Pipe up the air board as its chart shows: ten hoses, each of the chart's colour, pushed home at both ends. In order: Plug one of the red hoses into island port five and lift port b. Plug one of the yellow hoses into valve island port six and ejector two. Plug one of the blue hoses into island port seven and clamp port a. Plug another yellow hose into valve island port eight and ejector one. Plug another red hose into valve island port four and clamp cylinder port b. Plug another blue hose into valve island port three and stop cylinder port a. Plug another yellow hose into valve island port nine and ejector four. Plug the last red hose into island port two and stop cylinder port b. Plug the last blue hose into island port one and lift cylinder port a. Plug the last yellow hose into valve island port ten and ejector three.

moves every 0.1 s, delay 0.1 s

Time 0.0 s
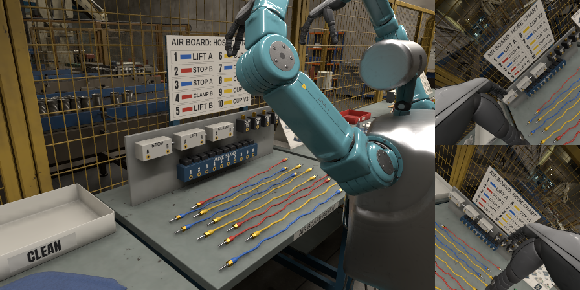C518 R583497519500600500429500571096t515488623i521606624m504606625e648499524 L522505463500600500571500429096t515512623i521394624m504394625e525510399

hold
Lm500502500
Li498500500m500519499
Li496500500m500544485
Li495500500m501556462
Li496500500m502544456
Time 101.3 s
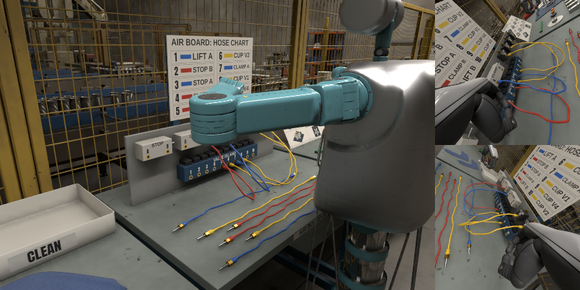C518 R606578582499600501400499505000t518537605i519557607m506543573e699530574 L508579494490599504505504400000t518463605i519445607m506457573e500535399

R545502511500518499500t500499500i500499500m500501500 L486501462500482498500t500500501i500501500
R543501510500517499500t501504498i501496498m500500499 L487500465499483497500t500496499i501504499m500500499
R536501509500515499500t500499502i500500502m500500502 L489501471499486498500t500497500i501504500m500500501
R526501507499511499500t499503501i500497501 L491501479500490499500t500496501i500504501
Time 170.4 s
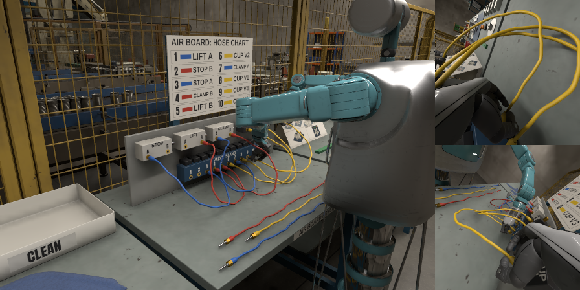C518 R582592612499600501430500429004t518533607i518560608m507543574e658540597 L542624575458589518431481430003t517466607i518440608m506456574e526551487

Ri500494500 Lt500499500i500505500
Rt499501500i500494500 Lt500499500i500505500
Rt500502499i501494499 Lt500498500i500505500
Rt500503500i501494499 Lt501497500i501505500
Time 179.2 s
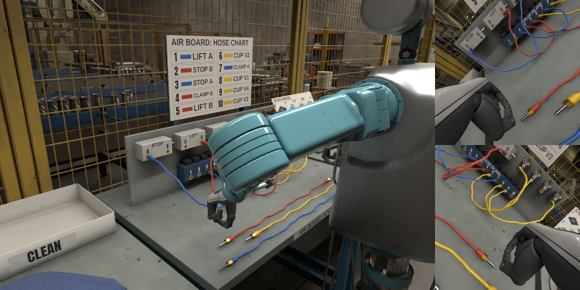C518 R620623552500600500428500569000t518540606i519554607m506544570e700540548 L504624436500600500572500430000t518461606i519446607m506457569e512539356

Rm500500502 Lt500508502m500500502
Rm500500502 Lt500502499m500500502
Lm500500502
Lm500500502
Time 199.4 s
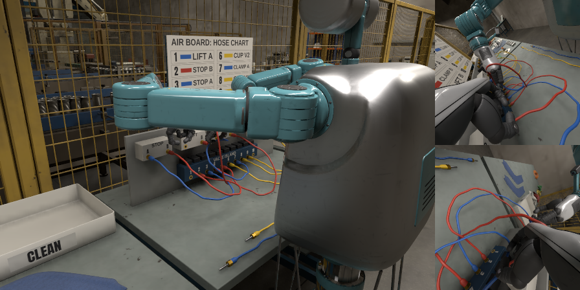C518 R503582522487590541424517437006t518532606i518562608m507544574e593522548 L471578488499600501435500424007t517469607i518437608m507457574e461529398

R546486511495517504500t500499500i500499500m500500501 L498499465500484500500t500498499i500503499
R547493515495518504500t500502499i500498499m500500499 L497500467500484499500t501495498i501505498m500500497
R547501519494518503500t500498502i500502502m500500502 L496501469500484499500t501500500i500501500m499500500e505495460
R545503520494518502500t500500501i500499500 L495502469499484500500t501497499i501503499m500500499e507495460
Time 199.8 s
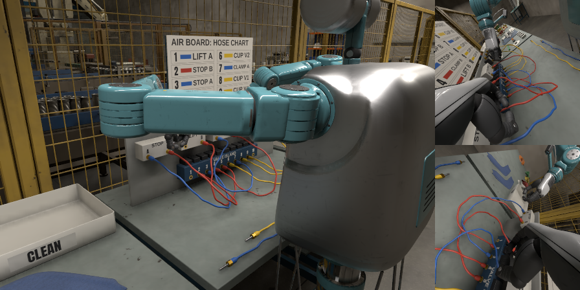C518 R519577526491592538412511454003t518534605i518559607m507543573e608521552 L470578475499600501453500412003t517467606i518440607m507457573e461528384

R546502518494518502500t501504499i501495499m500500498 L495501468499484500500t500501501i500499501m500500502
R546502517495518502500t500501500i500499500m499500500 L496501468500484499500t499499500i500502500
R546501518495518502500t500504498i500497499m500500499 L496500469500484499500t500496498i501505498m500500499
R546502519494518502500t499498501i499501501m500500502 L496501468499483500500t500501500i499500500m500500501
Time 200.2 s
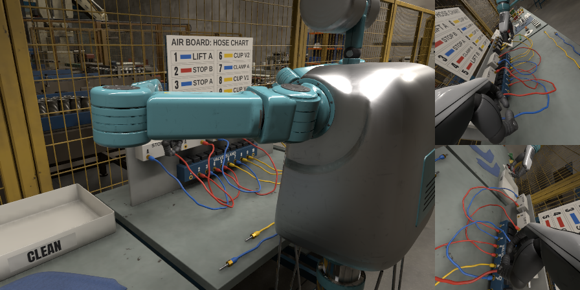C518 R539578534497595532402504478000t518536605i519556606m507544572e630525553 L469578462499600501475501403001t518465606i519442607m507457574e465528367

R546502519494518502500t500501500i500498500m500500501 L495501468499483500500t500498499i500502499m500500499
R546501519495518502500t500499501i500500501 L495501468500484500500t499500502i499498502m500500501
R546501518495518501500t500501500i500499500 L495501468500484500500t500500501i500501501
R545501518495517501500t501504498i501496498m500500498 L496501469500484500500t501496499i501504499m500500498
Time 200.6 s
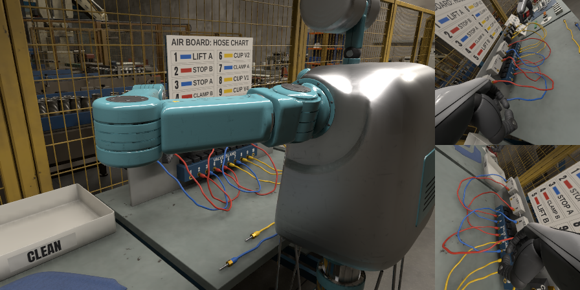C518 R559579542500597524400499505000t518536605i519556607m506543574e653529547 L467578448499600500499500400000t518464605i519444607m507457573e472530353

R545501518495517502500t500500501i500499500m500500501 L496501470499484499500t500501500i500501500m500499501
R543501517495516502500t500503499i500497499m500500499 L496501471499485499500t500496498i500504498m500500499
R535501514496514501500t499499502i499500502m500500502e529508471 L497501476500488500500t500500501i500501501m500500502
R525501510497510501500t499503501i500497501e519507479 L497501482500491500500t500497501i501503501
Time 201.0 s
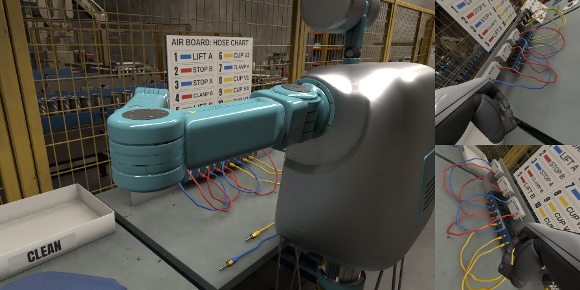C518 R578579549502599516404497529000t518538605i519554607m506543573e672532534 L465579435500600500522500403000t518463605i519446607m507457573e482532340

R513501506498506500500i500497501e509505489 L498501490499495500500i500502501
Rt500504500 L499500497t500496501
Rt501503498i501497498m500501500 Lt500498500
Rt502511493i502490493m500500497 Lt501493496i502508496m500500498
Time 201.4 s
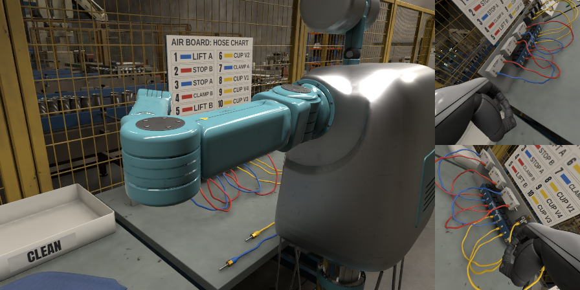C518 R585579552503599513408498539000t517540607i519552608m506543574e678534529 L465579430499600500531500405000t518460607i519448608m507457574e486533336

Rt503517488i504484488 Lt502486490i503514490m500500497
Rt503518487i504483487m500500497 Lt503482487i503518486m500500497
Ri503484488m500500497 Lt503482488i501516488m500500497
Rt503518488m500500497 L501500500i503517487m500500497
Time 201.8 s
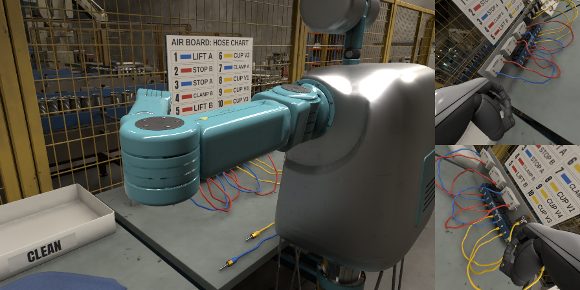C518 R585579552503599513408498539000t517541606i519551607m506543572e678534529 L465579430499600500531500405000t517458605i521450607m507457572e486533337

Rm500500497 Lm500500497
Rm500500497 L501500500i504516487m500500497
Rm500500497 Li504516488m500500497
Rm500500497 Lm500500497
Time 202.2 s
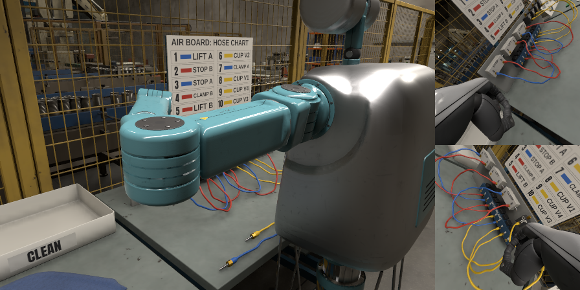C518 R584579552503599513408498539000t517542606i520551607m507544567e678534529 L465579430499600500531500405000t516458606i519450608m507457567e486533337

Rm500500497 Lm500500497
Rm500500497 B498499500
Rm500501498 Lt505483489m500499498 B490496500
B477491500
R503499499m500501499 Li504515488m500499499 B463487500
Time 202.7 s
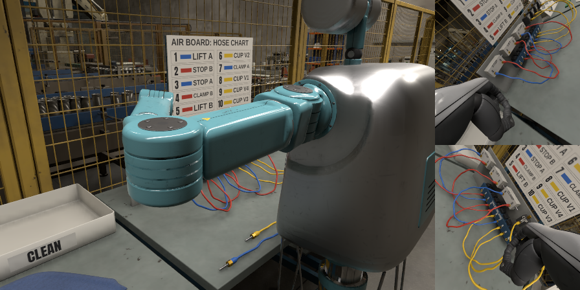C518 R588580550504599513408499539000t517542606i520551607m507544563e682534527 L469580429500600499531499405000t516458606i519450608m507456564e491533335

Lt504484489 B453483501
B448481501
Lt505483489 B448481501
B452482500
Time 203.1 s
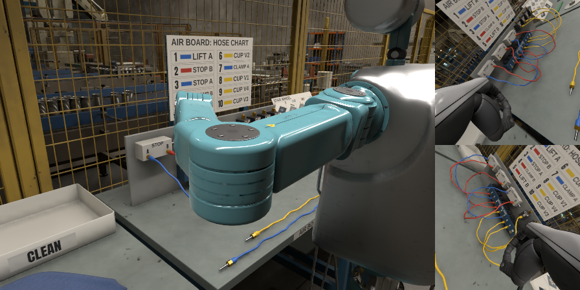C518 R610579540503599513408498538000t517542606i520551607m507545563e703534517 L491579418499600500531500405000t516458606i519450608m507455563e512533324

B460485500
B471490500
B484495500
hold
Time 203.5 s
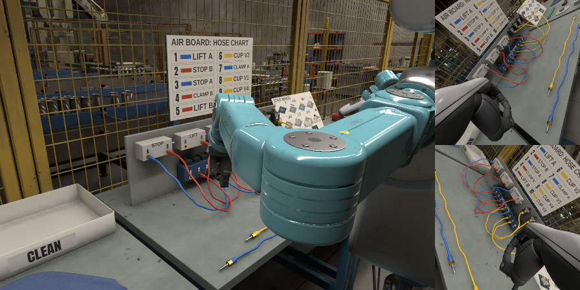C518 R624579534503599513408498538000t517542606i520551607m507545563e716534511 L505579412499600500531500405000t516458606i519450608m507455563e524533319

hold
hold
hold
hold
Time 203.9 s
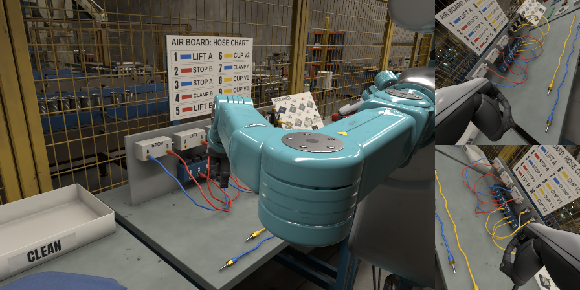C518 R623579534503599513408498538000t517542606i520551607m507545563e716534511 L504579412499600500531500405000t516458606i519450608m507455563e525533318

hold
hold
R500502500500501500500 L500502500
R501513498499504501500 L501513500500496500500
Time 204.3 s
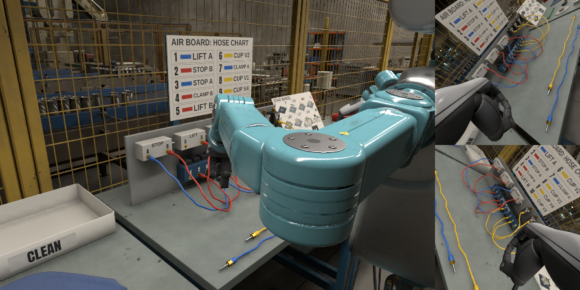C518 R623580534503599513408498539000t517542606i520551607m507545563e717534511 L504579412499600500531500405000t516458606i519450608m507455563e525533318

R500527495497508501500 L500528501500492500500
R500541494496512502500 L500542501500489500500
R500550493496514502500 L500551502500486500500
R501555491496515502500 L501555502500485500500
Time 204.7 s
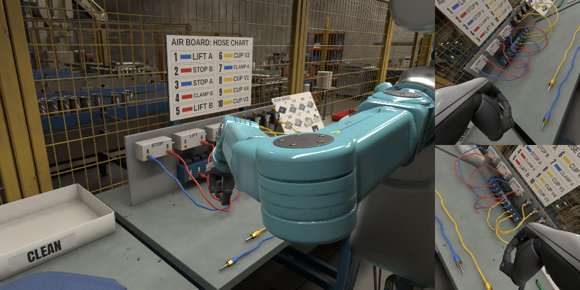C518 R624596532503600507415499553000t517542606i520551607m507545563e715534513 L504595413500600499545499411000t516458606i519450608m507455563e523534320

R501555491495516503500 L501555502501485500500t504484489
R500553492496514503500t502513491i502489492m500500503 L502553502501487500500t503489493i502510492m500500502
R499549493497512502500t501504497i501497498m500499506 L503550503501489500500t503496497i501503497m500500504
R497540493498507501500t500492502i498509501m500499510 L504541503t502507501i499491500m499500507
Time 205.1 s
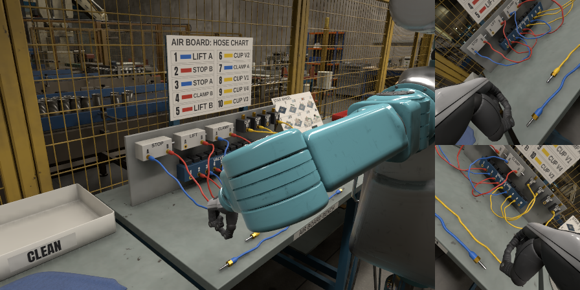C518 R624618528501600501428500569000t518542606i520551607m507544565e706537520 L505618414501600500561500421000t516458605i520450607m507456565e516537329

R496530494t500487502i498514501m500499509 L504530503500497501500t501513502i498486500
R497516497t500488502 L503516502t501512502m499500506
Ri499507500 L501506501500500500500m500500502
Rt500498499 Lt500503499m500500502
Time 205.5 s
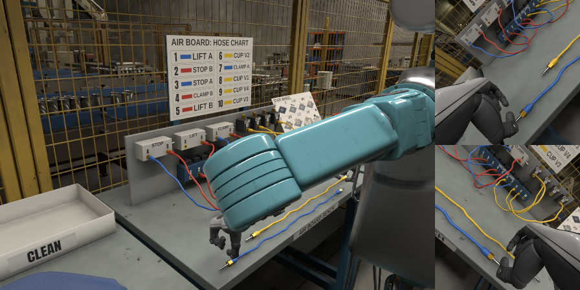C518 R623626526500600500429500571008t518530608i518564608m507543574e701540524 L506626415500600500563500423008t517469607i518437607m506456572e513540333

Lm500500502
R500500500
hold
Lm500501501
L499499500
hold
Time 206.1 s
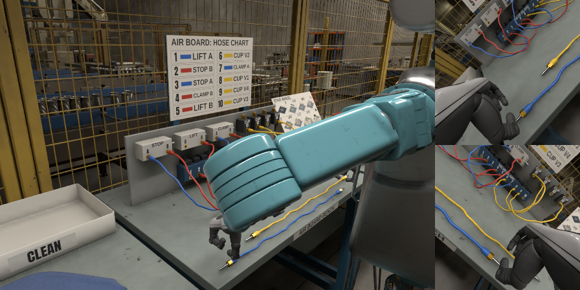C518 R623626526500600500429500571009t517530607i518565608m507543574e701540524 L506626415500600500563500422010t517471606i518435608m506457574e513540333

hold
hold
R495508494500501501500 L505508503500497500500e493501512
R489516488 L510516507500495500500e489507520
R487520486500501500500 L511518509500494501500
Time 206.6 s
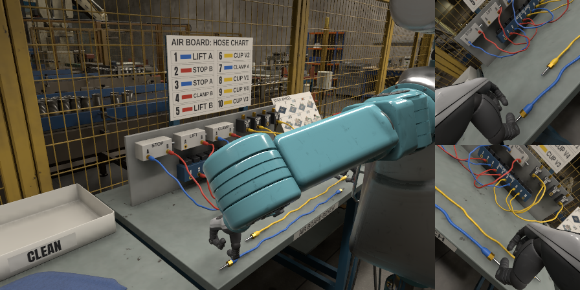C518 R621628524500600500430500571009t517530607i518565608m507543574e697542526 L507628415500600500565500424010t517471606i518435608m506457574e510541338

R488519488 L510517507500494500500
R493516491500501500500 L507511504
R497514494500501500500 L503505502
R501509496500502500500 L501502501
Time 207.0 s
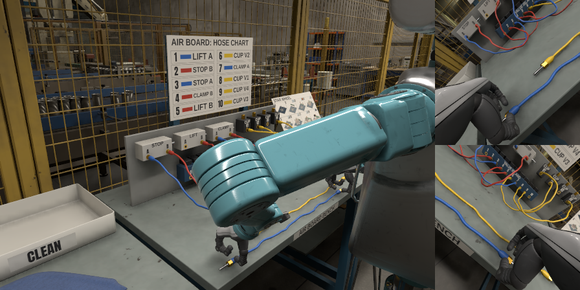C518 R617636520500600500431500572009t517530607i518565608m507543574e689547529 L511634418500600500570500428010t517471606i518435608m506457574e508545343

R504504497500502500500 L500503501
L501505500
R501501501 L501506500
R500502502 L501508501
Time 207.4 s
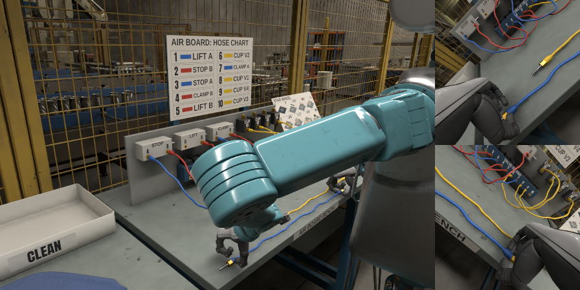C518 R618638519500600500432500574009t517530607i518565608m507543574e689548529 L511636418500600500570500428010t517471606i518435608m506457574e508545344

L500508501
R500501501
hold
hold
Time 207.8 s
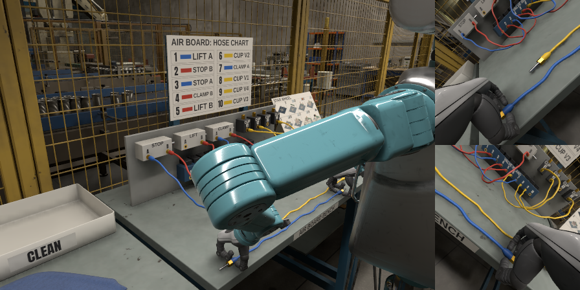C518 R618638519500600500432500573009t518530606i518564607m507543574e689548529 L511638418500600500570500428010t517471606i518436607m506457574e508547345

Rt500503500i500498501 L500501500t500498501i500502501
Rt500505500i500496501 Lt500496501i500504501
hold
Ri500495500 Lt500496500i500505500
Rt500498500i500499500 Lt500498500i500505500
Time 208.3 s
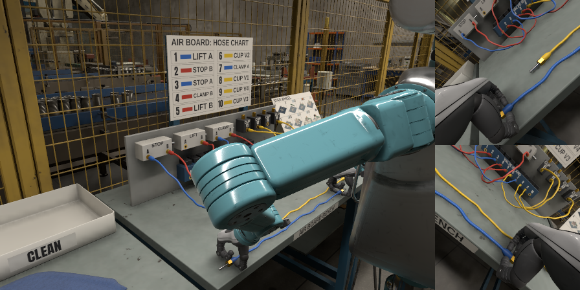C518 R618638520500600500432500574004t518533607i518562608m507543574e689548529 L511638419500600500570500428005t517468607i518439608m506457574e508547345

Rt500500499i500498499m500500498 Lt500501499i500501499
Rt500501498i500498498m500500497 Lt501499498i501502498m500500497
Rt501504499i501497499m500500497
Rm500500497 Lt500497498i500503499m500500497
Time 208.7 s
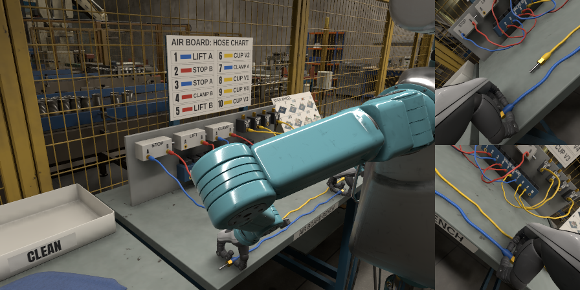C518 R618638520500600500432500574005t517532606i518560607m507543573e689548529 L511638419500600500570500428005t517468606i518440607m506457574e508547345

Rm500500497 Lt500497499i500503500m500500497
R500496500t501507497i501493498m500500497 L500496500t500493498i501507498m500500497
R500489500t501513493i502487493m500500497 L500489500t501487494i502513494m500500497
R498477501500498499500t502518489i503483490m500500497e507487499 L500477502500502500500t502482490i504517490m500500497
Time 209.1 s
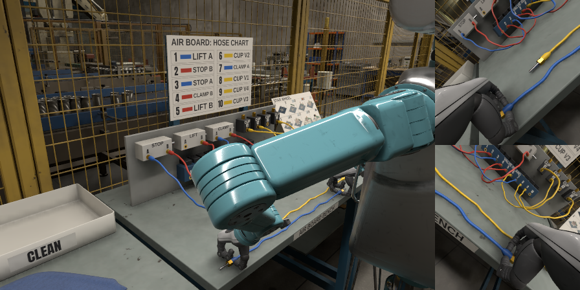C518 R618638520500600500432500574003t518533606i519560607m507543569e689548529 L511638418500600500570500428003t518467606i518440607m506457570e508547345

R496466502500495498500m500500497e511481498 L501466503500505500500m500500497
R494456503500492497500t502519489i503484491m500500497e515478496 L501457505500509500500t502481489i503516491m500500497
R493450504500489497500 L501450506500512500500m500500497
R492446504501488496500t502518490m500501498 L501446506500513500500m500499498
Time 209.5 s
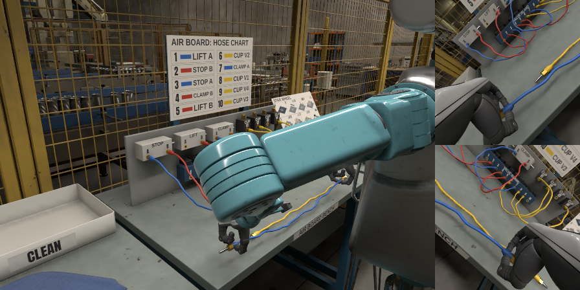C518 R617624520502600500428502569001t518535605i519558606m507543565e694541528 L512624420500600500564500424001t518466606i519442606m506457566e510540339

R491444504501487496500 L502444507500513500500i503517490m500499498
R491445504500487496500 L501445507500513500500
R491445504500487496500 L501445507500514500500
R487448502500486495500 L501448509500515500500
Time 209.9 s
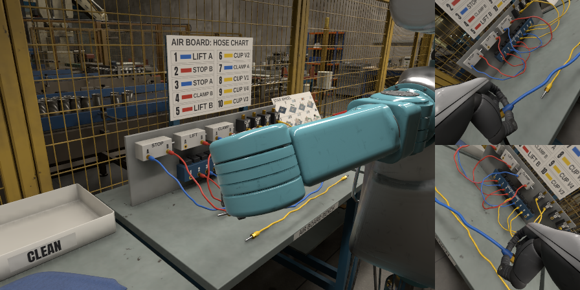C518 R613598522508600502415506553001t518535606i519558607m507544563e700532525 L512598423500600500547501412001t517465606i519442607m506456563e515533329

R480452498500484494500 L500452513500517500500
R471462494500483494500e466477517 L498462517499518500500e497496505
R463474490500482494500 L497474520499519500500
R457486487501482494500 L497487522499519500500
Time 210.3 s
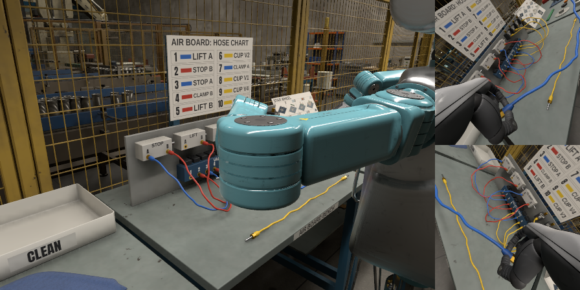C518 R606581522514599505407511534001t518535606i519558607m507544563e693526529 L512581428499600501527501404001t517465606i518442607m506456563e514531331

R453495484501482495500 L496493524500519500500
R451500482500482495500e440485509 L495499524501519500500e487488524
R450501481500481495500 L495501525501520500500
R451501482501481494500 L494500525501519501500e488486528
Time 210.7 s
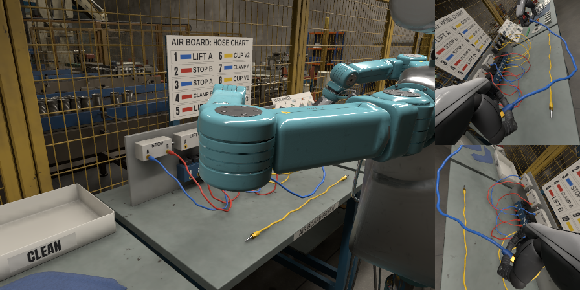C518 R587577515520597511402519509001t518535606i519558607m507544563e668519535 L510577437499600500499500400001t517465606i518442607m506456563e508529341

R451502482500482495500 L495502524500519500500
R451502482500482495500 L495501524500519500500
R451502481501482495500 L496501524500520500500
R451501481501482495500 L495501525500520501500
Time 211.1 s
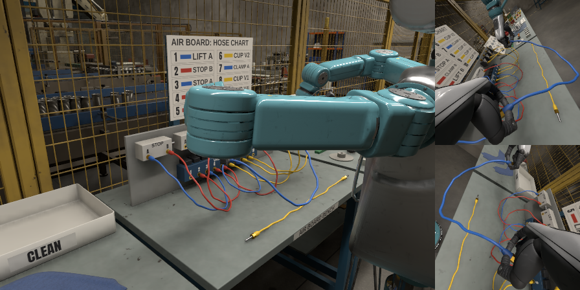C518 R566578508525595518406528482001t518535605i519558607m507544563e642516533 L508578448499600501471500404001t517465606i518442607m506456563e503525354

R451502482500482495500 L495501525501519501500
R452502482500482495500e448504472 L495501524501518501500
R453502483501482495500 L495501523500518501500
R458500485501484496500 L496501521500517500500
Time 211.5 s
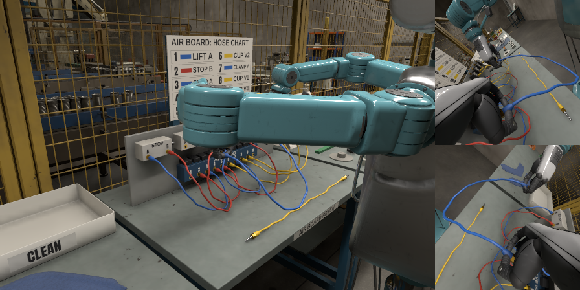C518 R543578499528592526418537456001t518535605i519558607m507544563e613519519 L505578459499600501442500418001t517465606i518442607m506456563e500527373

R467501488501488497500 L497500517500513500500
R479500493501492499500 L499500511500508501500
R492500497
L500500501
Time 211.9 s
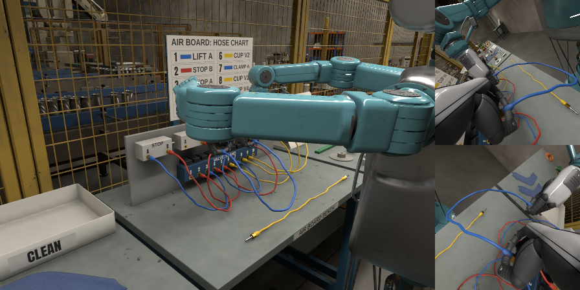C518 R531579494527591531428541444001t518535605i519558607m507544563e603522509 L504578466499600501429500429001t517465605i518442607m506456563e500528381

L500500500500500500500
Lt503483490i504517488m500499499
hold
B505502500
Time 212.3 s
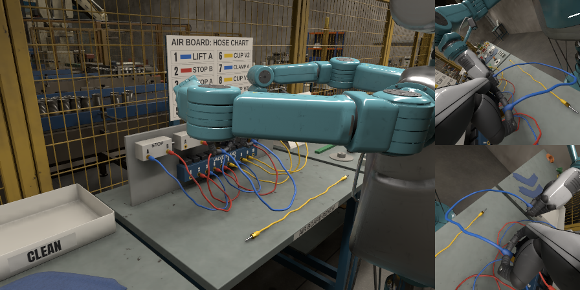C518 R531579494526591532428541444001t518535605i519558607m507544563e603522510 L504578466498600501429500429001t518465606i518442607m506455563e500528381

R500500500 B516507500
B530513500
B541519499
B548522499
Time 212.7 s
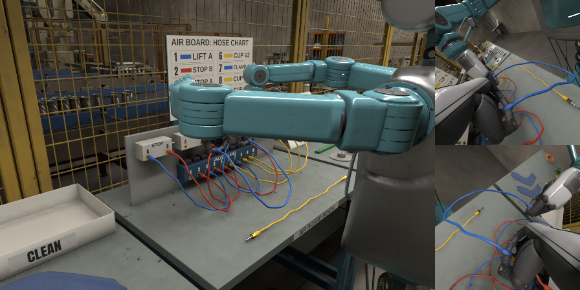C518 R522578498526591532428540444001t518535605i519558607m507544563e591522514 L495578469498600502429500429002t518465606i518442607m506455562e488528386

B551523499
B549522500
B543520500
B534516499
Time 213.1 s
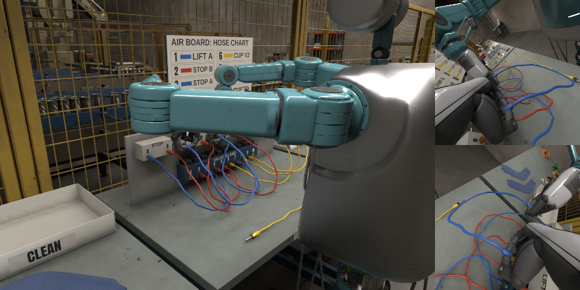C518 R498579507526591532428540444001t518535605i519558607m507544563e569522522 L472578478498600501429500429002t518465606i518442607m506455562e466528394

B522510499
B509504500
hold
hold
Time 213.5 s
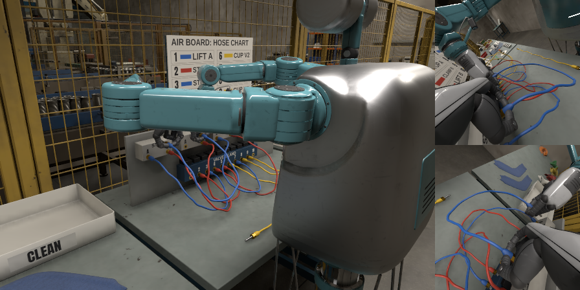C518 R490579510527591532428541444001t518535605i519558607m507544563e563522525 L463578481499600501429500430002t518465606i518442607m506455562e459528397

Rt504518490m500501499
hold
hold
hold
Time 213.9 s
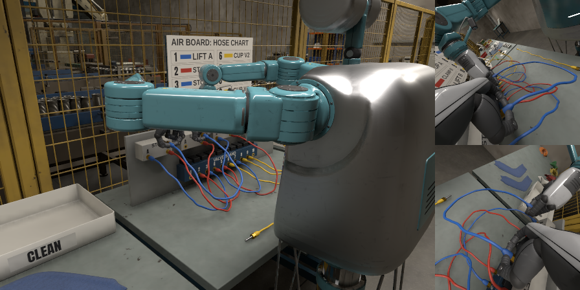C518 R490579509526591532428540444001t518536606i519558607m507545563e563522524 L464578481498600501429500430002t518465606i518442607m506455562e460528396

hold
R499512500
R499526501
R499539501500499500500 L500500501
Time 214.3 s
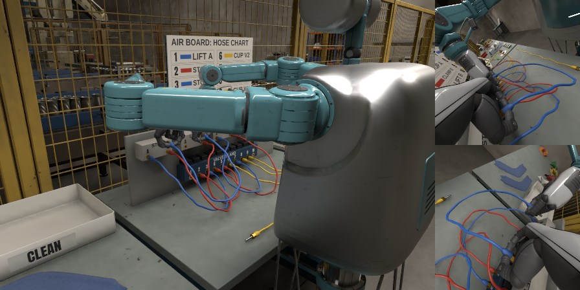C518 R490580509526591532428540444001t519536606i519558607m507545562e563523524 L464578481498600501429500430002t518465606i518442607m506455562e460528396

R497546502500499500500
R495548503
R493545506 L499500500
R492542508
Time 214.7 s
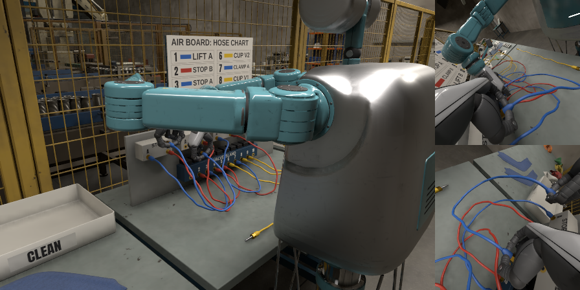C518 R489599510527591532428541443001t519536606i519558607m507545562e561534523 L464578481498600501429500430002t518465606i518442607m506455562e460528397

R492540509t502518489i503482489e493533484
R493538507
R495536505
R497530503
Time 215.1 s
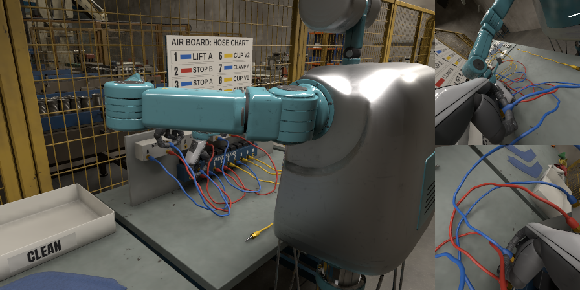C518 R486616513527591531428541443001t519536606i519558607m507545562e558547516 L464578481498600501429500430002t518465606i518442607m506455562e460528397

R498525502
R499515501
hold
hold
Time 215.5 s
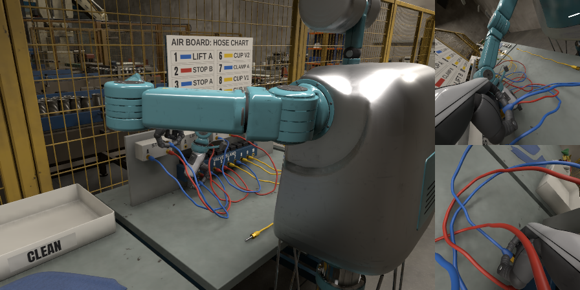C518 R485626514527591532428541443001t519535606i518558607m507545562e555553510 L464578481498600501429500430002t518465606i518442607m506455562e460528397

hold
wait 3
R500500499 L501500500
hold
hold
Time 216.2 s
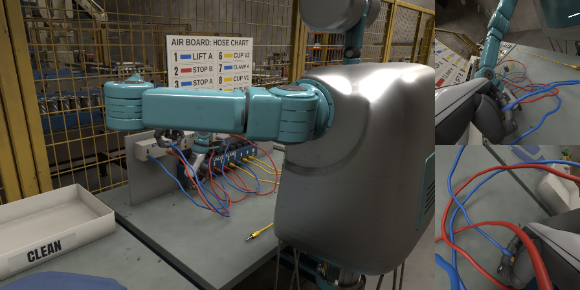C518 R485626514526591532428540443001t519535606i518558607m507545562e556553510 L464578481498600501429500430002t518465606i518442607m506455562e460528397

hold
hold
R498500502500499499500
R497500504499498499500
R496500504499498499500
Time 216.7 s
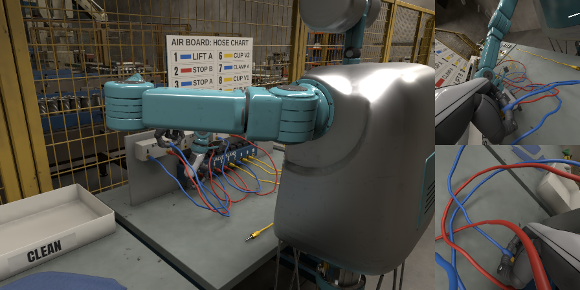C518 R484626515527591532429541443001t519535606i518558607m507545562e555553508 L464578481498600501429500430002t518465606i518442607m506455562e460528397

R497500503e486498469
Re491498477
R500499501 Lt502483491i504518488
hold
